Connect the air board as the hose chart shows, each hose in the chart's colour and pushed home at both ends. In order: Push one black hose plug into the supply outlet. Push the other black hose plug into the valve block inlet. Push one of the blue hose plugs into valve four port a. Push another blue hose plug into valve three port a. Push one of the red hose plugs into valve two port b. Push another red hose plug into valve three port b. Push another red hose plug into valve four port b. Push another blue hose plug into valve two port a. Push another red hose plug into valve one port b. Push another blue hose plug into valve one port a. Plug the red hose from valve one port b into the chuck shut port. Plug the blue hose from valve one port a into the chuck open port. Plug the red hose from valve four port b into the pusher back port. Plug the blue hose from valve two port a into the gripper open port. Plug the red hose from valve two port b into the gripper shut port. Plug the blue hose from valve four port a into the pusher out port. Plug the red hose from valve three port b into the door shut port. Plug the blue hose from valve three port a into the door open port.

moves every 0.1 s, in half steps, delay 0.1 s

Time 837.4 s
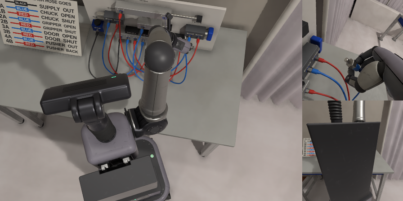C572 R535806411515591539589505454000t513535591i516543592m505538553r491536547e505711355

R564540471499516495500
R562542470499516497500
R563542468499516497500
R563540468499516497500
R562538470499516497500
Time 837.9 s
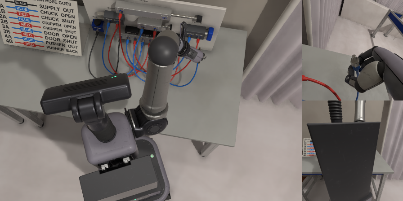C572 R550816405522591536582502443000t513535591i516543592m505538553r491536547e508715362

R562536470499516497500
R562538470499516497500t503509495i502492495e516530535
R564538471499516497500t503510494i502491494
R564540471499516497500t503511493i502490493
R563544472499516497500t503512492i502489492
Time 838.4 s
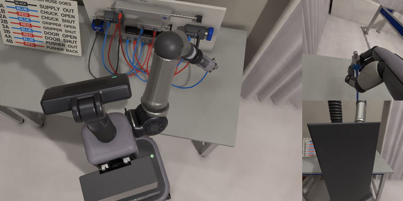C572 R564824398528590532575501434000t513535591i516543592m505538553r491536547e512721369

R559550472499516497500t504514491i503488491
R549556476499516497500i503487491
R541562478501516498500i503487490
R538564479501516498500i503487491
R538566479500516500500
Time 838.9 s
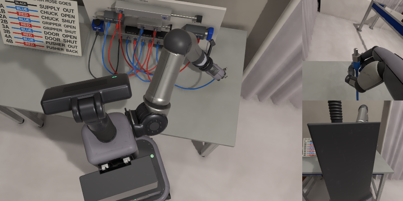C572 R576837393533590528566500425000t513536591i516543592m505538553r491536547e520732377

R539568477500516500500
R539570477500516500500i503488491
R539570477500516500500
R535570481500514500500
R527572486500514500500
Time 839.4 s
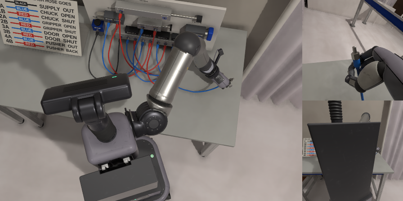C572 R585853388536590524557499417000t513536591i516543592m505538553r491536547e529747381

R521574492501512498500
R516576496501510498500
R513570498500508500500
R508556498
R505536499t504515490i503487490
